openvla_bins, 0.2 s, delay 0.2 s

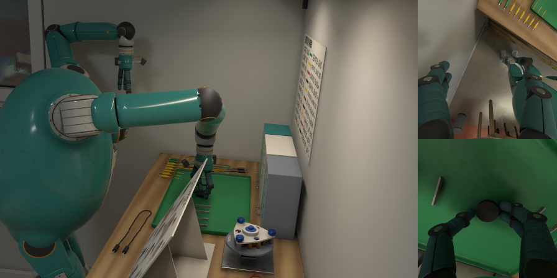R -24 187 1580, -6 95 31, -48 -30 82, 43, tips 0 -30 145, 12 30 147, -12 30 147. L -336 -196 1788, -7 95 31, 34 32 -89, 126, tips 0 75 145, 12 -74 147, -12 -74 147. Base. Camera 691, 7 -95 -31

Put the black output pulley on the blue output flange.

128 128 128 128 128 128 42 128 131 127 128 126 127 128 127 127 128 128 128 128 128 128 255 128 128 128 128 128 128 128 128 128 128 128 128
